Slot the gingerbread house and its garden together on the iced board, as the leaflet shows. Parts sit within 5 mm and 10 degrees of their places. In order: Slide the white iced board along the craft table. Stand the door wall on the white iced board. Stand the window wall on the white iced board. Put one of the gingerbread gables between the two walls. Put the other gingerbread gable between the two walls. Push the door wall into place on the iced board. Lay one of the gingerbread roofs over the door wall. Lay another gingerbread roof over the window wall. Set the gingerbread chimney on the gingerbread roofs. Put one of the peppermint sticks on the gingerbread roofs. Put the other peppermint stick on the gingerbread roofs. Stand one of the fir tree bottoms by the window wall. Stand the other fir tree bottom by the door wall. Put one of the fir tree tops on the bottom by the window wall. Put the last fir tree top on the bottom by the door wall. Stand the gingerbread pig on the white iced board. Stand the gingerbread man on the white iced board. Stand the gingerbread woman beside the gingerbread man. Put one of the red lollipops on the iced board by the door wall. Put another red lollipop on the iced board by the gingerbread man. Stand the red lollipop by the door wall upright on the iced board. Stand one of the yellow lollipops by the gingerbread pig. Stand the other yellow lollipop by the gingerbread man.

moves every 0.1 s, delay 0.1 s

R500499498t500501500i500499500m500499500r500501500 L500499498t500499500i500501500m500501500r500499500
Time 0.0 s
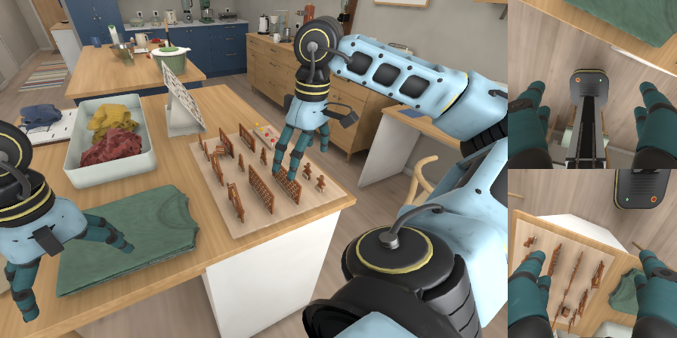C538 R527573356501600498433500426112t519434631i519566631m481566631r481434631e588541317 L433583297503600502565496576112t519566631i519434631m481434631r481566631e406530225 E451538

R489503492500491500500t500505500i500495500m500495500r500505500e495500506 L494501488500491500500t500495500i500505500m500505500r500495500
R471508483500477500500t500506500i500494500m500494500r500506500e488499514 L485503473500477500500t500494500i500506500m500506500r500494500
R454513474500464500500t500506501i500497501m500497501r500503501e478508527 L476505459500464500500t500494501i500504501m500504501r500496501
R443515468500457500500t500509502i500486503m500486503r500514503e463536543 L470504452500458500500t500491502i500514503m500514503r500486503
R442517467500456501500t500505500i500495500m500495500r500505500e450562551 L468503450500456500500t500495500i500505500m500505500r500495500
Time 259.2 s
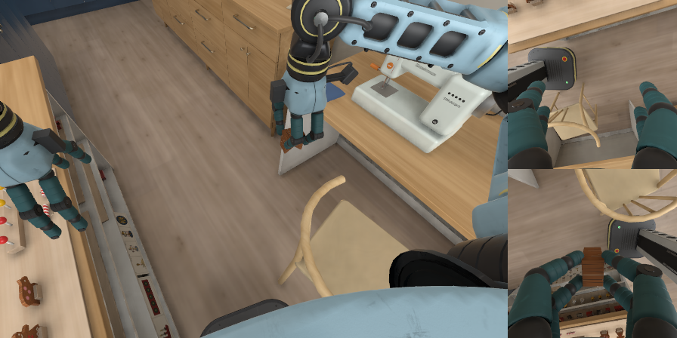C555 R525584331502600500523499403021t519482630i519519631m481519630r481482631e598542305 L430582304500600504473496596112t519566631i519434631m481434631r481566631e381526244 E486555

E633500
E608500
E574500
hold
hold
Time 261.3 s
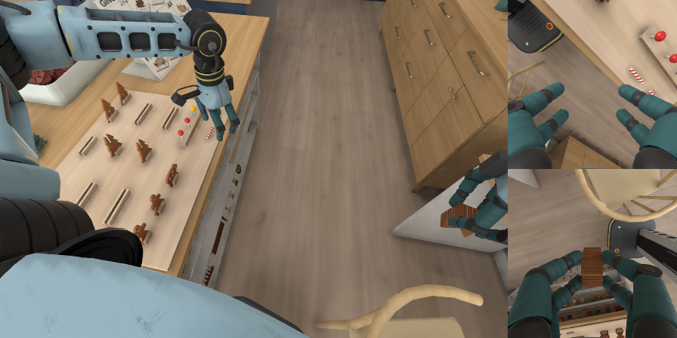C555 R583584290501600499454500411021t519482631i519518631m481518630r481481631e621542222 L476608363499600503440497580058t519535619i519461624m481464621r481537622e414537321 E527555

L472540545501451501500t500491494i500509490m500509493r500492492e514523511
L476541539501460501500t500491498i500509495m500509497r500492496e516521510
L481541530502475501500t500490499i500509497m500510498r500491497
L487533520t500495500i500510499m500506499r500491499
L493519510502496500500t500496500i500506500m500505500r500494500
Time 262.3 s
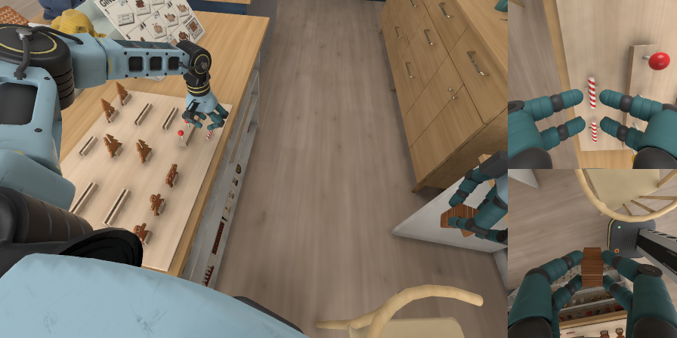C555 R583584290501600499454499411021t519482631i519518631m481518630r481481631e621542222 L464630384497600502403496525015t519514608i519483609m481485608r481516608e422548326 E527555

L501503502501497500500
L502507504501494500500
L501514504
L501519501
L500522499500499500500
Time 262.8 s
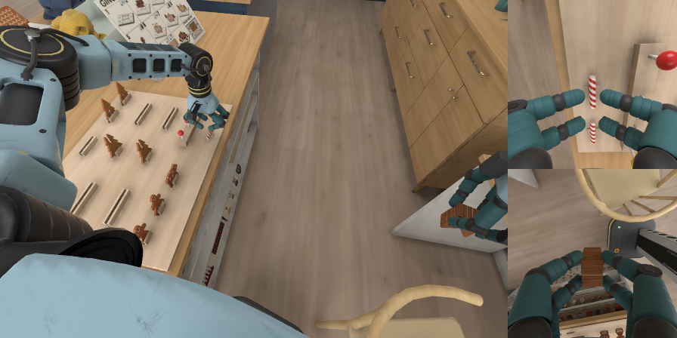C555 R583584290501600499454499411021t519482631i519518631m481518630r481481631e621542222 L464633385497600502402496521014t519515609i519485609m481484609r481515609e423549327 E527555

L500519498
L500513498
hold
hold
hold
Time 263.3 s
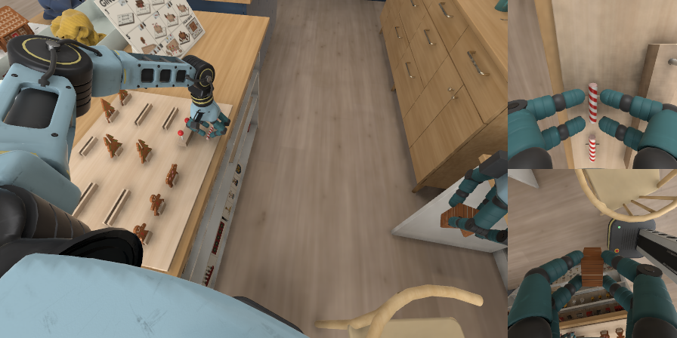C555 R583584290501600499454499411021t519482631i519518631m481518630r481481631e621542222 L464640385496600502402496520014t519515609i519485609m481484609r481515609e426552327 E527555

hold
L499502499
L499505500
L499507500
L499507500t500495500i500505500m500505500r500495500
L499505499
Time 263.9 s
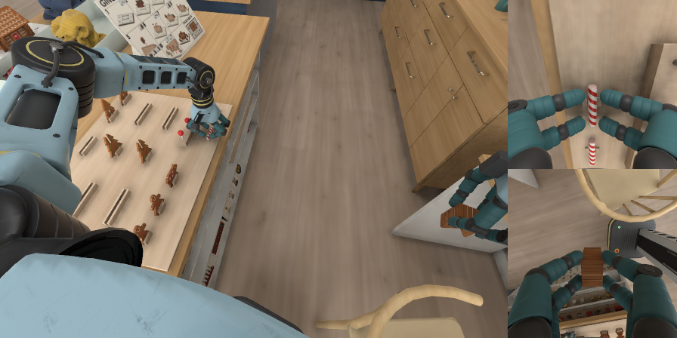C555 R583584290501600499454499411021t519482631i519518631m481518630r481481631e621542222 L464641385497600502402496520014t519515609i519485609m481484609r481515609e426553327 E527555

Lt500495500i500505500m500505500r500495500
L500501499t500495500i500505500m500505500r500495500
Lt500500499i500501499m500501499r500499499
Lt500499498i500503497m500503497r500497497
L499502500t500498498i500504497m500503497r500497497
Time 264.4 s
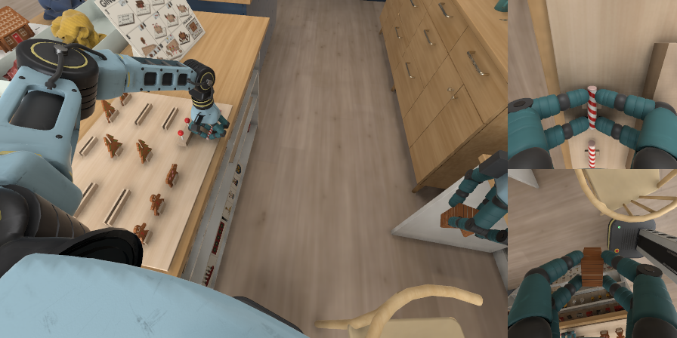C555 R583584290501600499454499411021t519482631i519518631m481518630r481481631e621542223 L464642386497600502402496520005t519510610i519489610m481489610r481510610e427554328 E527555

hold
L500500500t500498499
hold
L500499501
L499496500
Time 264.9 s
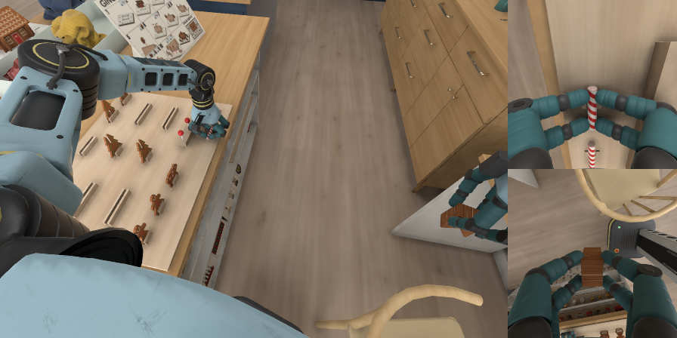C555 R583584290501600499454499411021t519482631i519518631m481518630r481481631e621542222 L464643386497600502402496520004t519510608i519490608m481489608r481510608e427554328 E527555

L500493499
L503493498
L507496497
L507501497
L505504497i500502499m500502499r500498499
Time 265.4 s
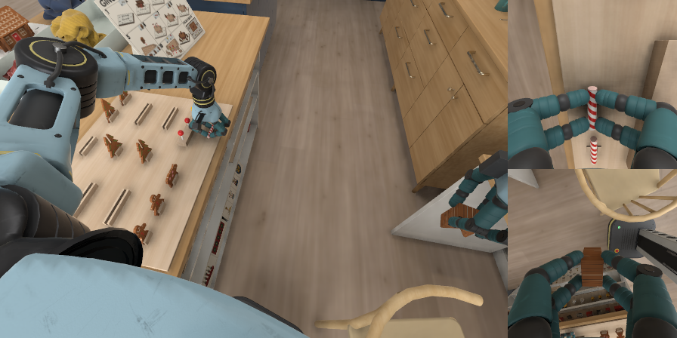C555 R583584290501600499454499411021t519482631i519518631m481518630r481481631e622542222 L465641386497600502402496520004t519510608i519490608m481489608r481510608e427553328 E527555

L502504498t500499500i500501500m500501500r500499500
L500503498t500501500i500499500m500499500r500501500
Lt500504500i500497500m500497500r500503500
L499503497t500500501i500501500m500501500r500499500
L499502498t500497500i500504499m500504499r500496499
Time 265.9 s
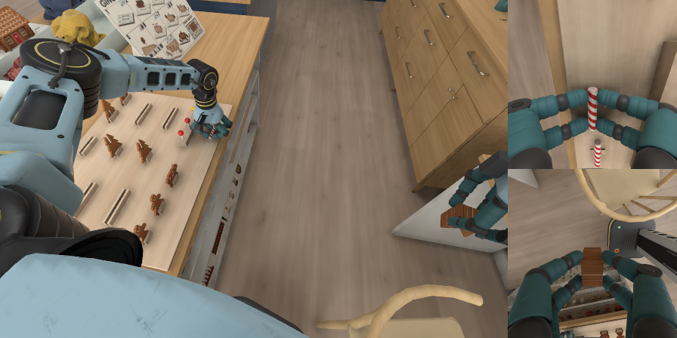C555 R583584290501600499454499411021t519482631i519518631m481518630r481481631e621542222 L466642385497600502402496520008t519512608i519488609m481488608r481512608e428554328 E527555

Lt500496499i500505498m500505498r500495498
L500501500
hold
hold
L500501501
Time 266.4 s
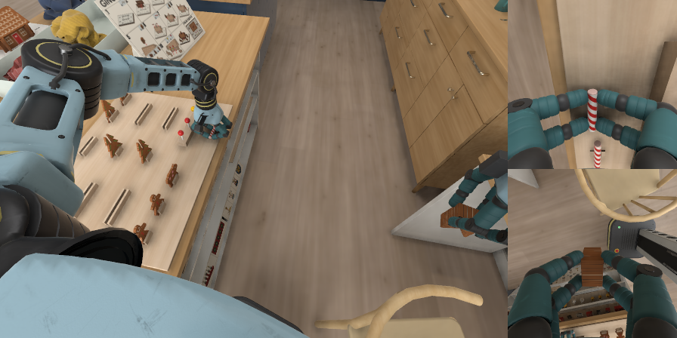C555 R583584290501600499454499411021t519482631i519518631m481518630r481481631e621542223 L466643385497600502402496520005t519511609i519489609m481489609r481511609e428554328 E527555

hold
L500500501
L500498500
L499495499
L499491498
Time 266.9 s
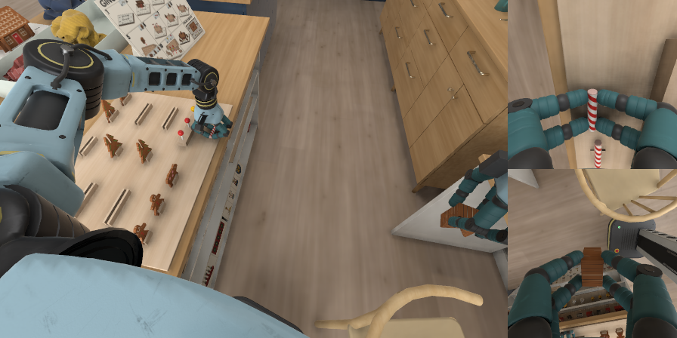C555 R583584290501600499454499411021t519482631i519518631m481518630r481481631e621542222 L466642386497600502402496520006t519511609i519489609m481489609r481511609e428554328 E527555

L499487497
L500480496
L500471497
L500457498
L500446498
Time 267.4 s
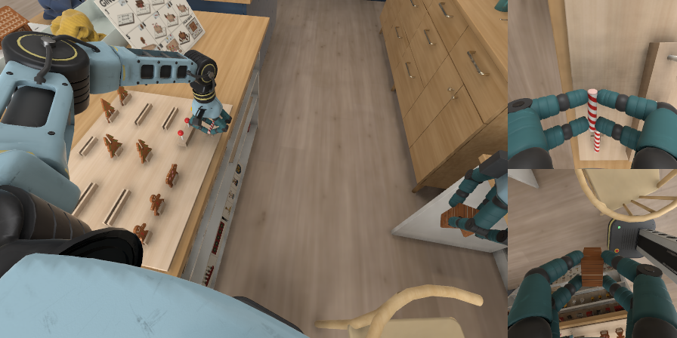C555 R583584290501600499454499411021t519482631i519518631m481518630r481481631e621542222 L466635385497600503402496520006t519511609i519489609m481489609r481511609e425551327 E527555

L502441494500502500500
L506442489500506500500e489477493
L512449477500520500500e488479492
L518457466499535500500
L522464457499545501500
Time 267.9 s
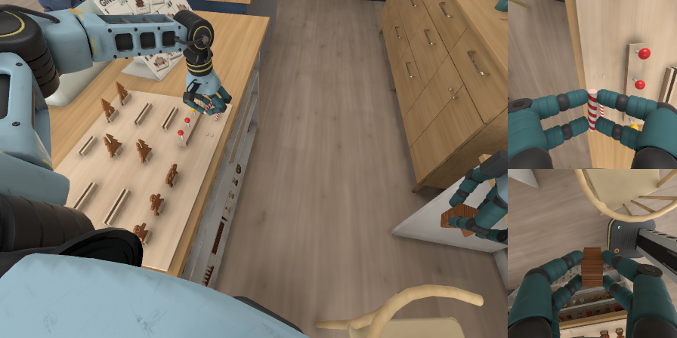C555 R583584290501600499454499411021t519482631i519518631m481518630r481481631e621542222 L469612381497600504405496532006t519511609i519489609m481489609r481511609e419542324 E527555

L524468452499550501500
L526470450499551501500
L527470448499551500500
L527470448499551500500
L527470448499551500500e503488499
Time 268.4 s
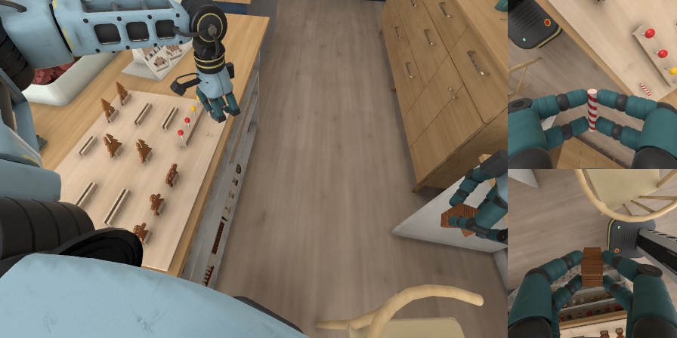C555 R583584290501600499454499411021t519482631i519518631m481518630r481481631e621542222 L480598361500600505450495586006t519511609i519489609m481489609r481511609e414538320 E527555

L527470448499552500500e508486501
L528470448499552501500
L528470447498552500500
L526472450498549500500
L518480464499535500500
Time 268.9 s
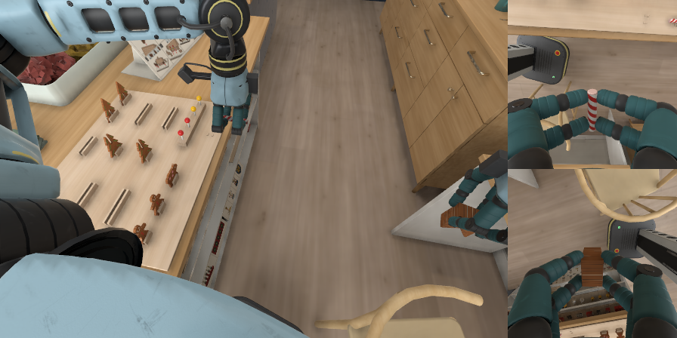C555 R583584290501600499454499411021t519482631i519518631m481518630r481481631e621542222 L491586339503600504522495597006t519511609i519489609m481489609r481511609e415533320 E527555

hold
L503497492499507500500
L501499498
hold
hold
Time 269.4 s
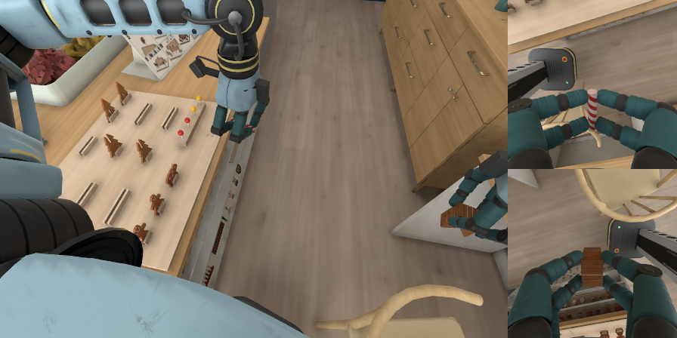C555 R583584290501600499454499411021t519482631i519518631m481518630r481481631e621542222 L495582332503600503544496590006t519511609i519489609m481489608r481511609e418530321 E527555

hold
B497501498
B493503496
B490505494
B487507492
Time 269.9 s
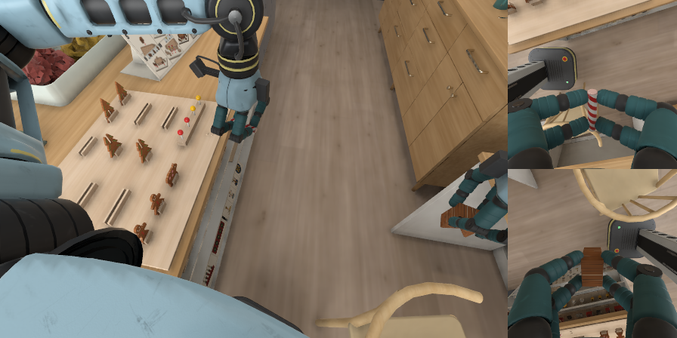C555 R583584289501600499454499411021t519482631i519518631m481518630r481481631e621542222 L495582332503600502544497590006t519511609i519489609m481489608r481511609e418530321 E527555

B483509490
B479510487
B476511485
B473513484
B470515482
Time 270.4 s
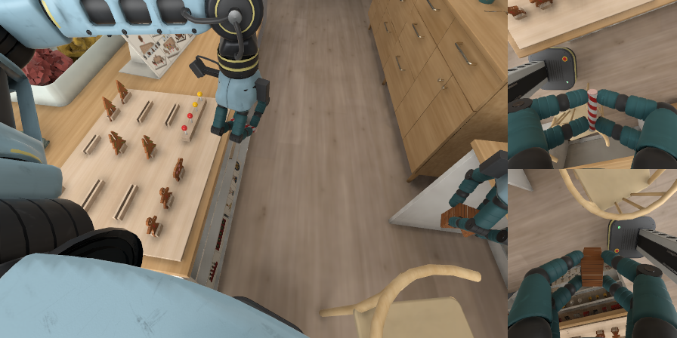C555 R583584289501600499454499411021t519482631i519518631m481518630r481481631e622542224 L495582332503600502544496590006t519511609i519489609m481489608r481511609e419530321 E527555

B467517480
B465518478
B462520476
B458521474
B455523473
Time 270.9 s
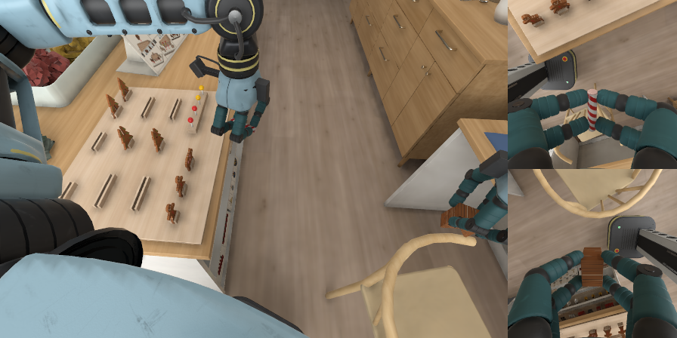C555 R583584290501600499454499411021t519482631i519518631m481518630r481481631e623542225 L495582332503600502544496590006t519511609i519489609m481489608r481511609e419530322 E527555

B453524472
B451525470
Rt500512496i500481493m500482493r500519493 B449526468
B446528466
B444529465
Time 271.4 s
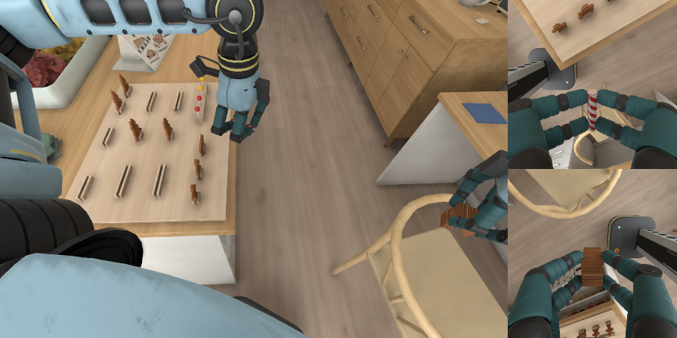C555 R583584290501600499454499411021t519482631i519518631m481518630r481481631e624542226 L495582332503600502544496590006t519511609i519489609m481489608r481511609e419530322 E527555

B442530464
B441531464
B439532462
B437533461
B436534460
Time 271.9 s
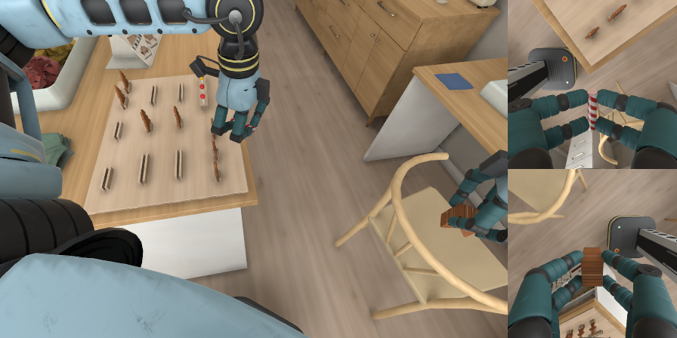C555 R583584290501600499454499411021t519482631i519518631m481518630r481482631e624542227 L495582332503600502544496590006t519511609i519489609m481489608r481511609e420530322 E527555

B435534460
B434535459
B433535459
B432536458
B432536458
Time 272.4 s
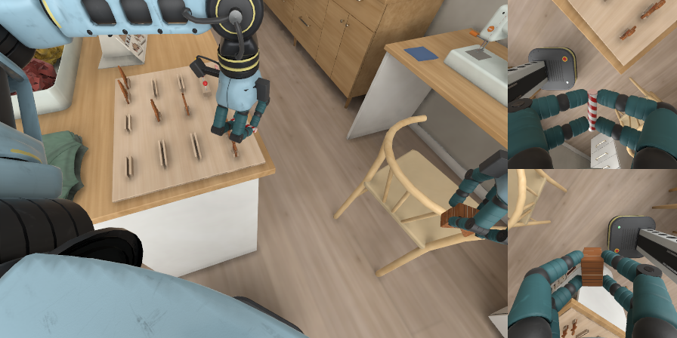C555 R583584290501600499454499411021t519482631i519518631m481518630r481482631e624542227 L495582332503600503544496590006t519511609i519489609m481489608r481511609e420530323 E527555

B432536457
B431536457
B431536457
B431536458
B432536458
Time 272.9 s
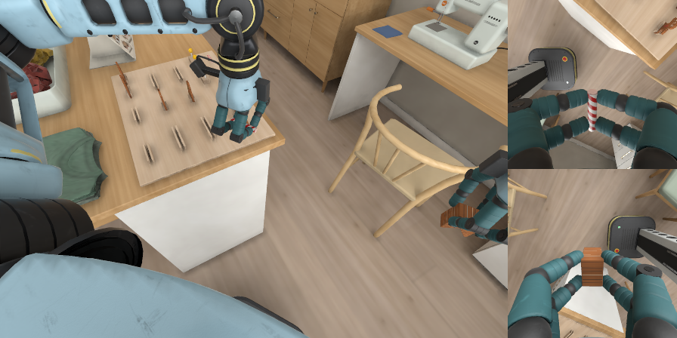C555 R583584290501600499454499411021t519482631i519518631m481518630r481482631e624542227 L495582332503600503544496590006t519511609i519489609m481489608r481511609e420530323 E527555

B432536458
B433536458
B434535459
B435534460
B436534460
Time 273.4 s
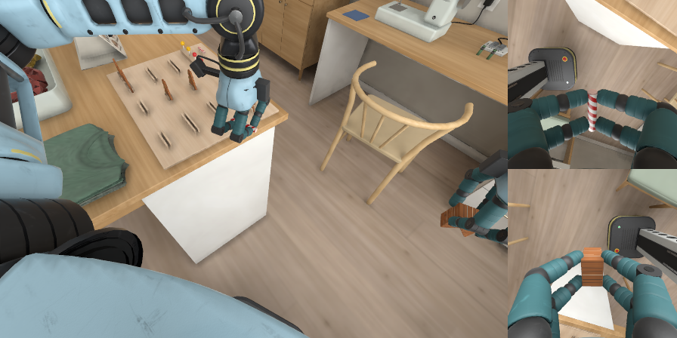C555 R583584290501600499454499411021t519482631i519518631m481518630r481482631e624542227 L495582333503600503544496590006t519511609i519489609m481489608r481511609e420530323 E527555

B437533461
B438532462
B440531463
B442530464
B444529465
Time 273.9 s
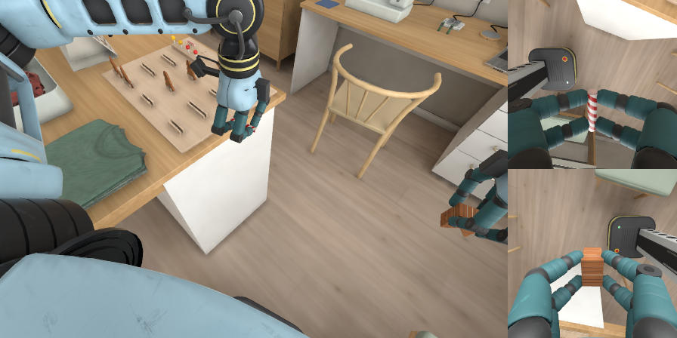C555 R583584290501600499454500411021t519482631i519518631m481518630r481482631e624542227 L495582333503600503544496590006t519511609i519489609m481489608r481511609e420530323 E527555

B446528467
B448527468
B450526469
B453524471
B456523473
